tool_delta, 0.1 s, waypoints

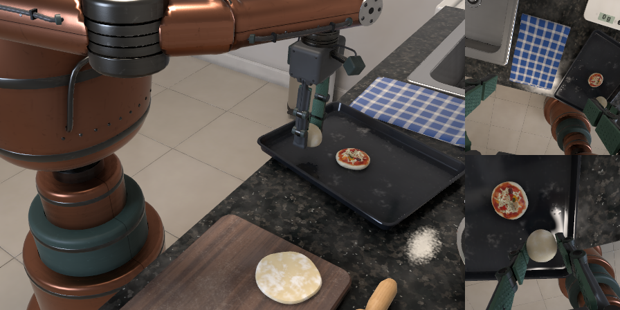R 143 522 799, -1 100 0, -60 -1 -80, 48. L 391 266 969, 0 100 0, -60 0 -80, 138. Camera 585, 0 59 81, 100 1 0

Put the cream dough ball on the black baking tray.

R495463506501501500500 L500501500
